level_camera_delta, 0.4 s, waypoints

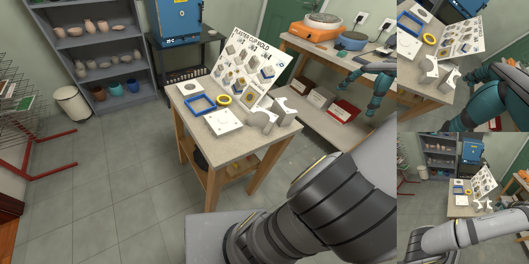R 376 248 319, 0 100 0, -8 0 100, 81, tips 13 -10 103, 18 89 104, 3 89 105. Base. Head -5 49. Camera 581, 0 76 65, 100 0 0

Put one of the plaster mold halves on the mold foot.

R499500500 B506485524 E500500
